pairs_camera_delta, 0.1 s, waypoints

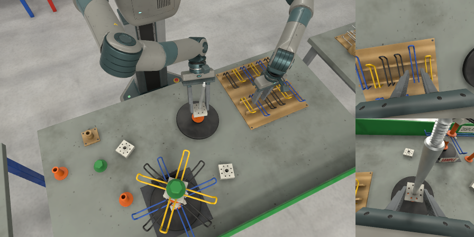R 93 -44 982, 9 87 48, -98 15 -9, 57. L 380 -92 1068, -1 47 88, -92 35 -20, 38. Base. Camera 944, 1 -47 -88

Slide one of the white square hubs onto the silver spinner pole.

R: rotation rx=+0.4 ry=-0.2 rz=+0.2 grip=+25 | L: position x=+0 y=+0 z=+0 | base forward=+0 left=+0 turn_left=+0.0
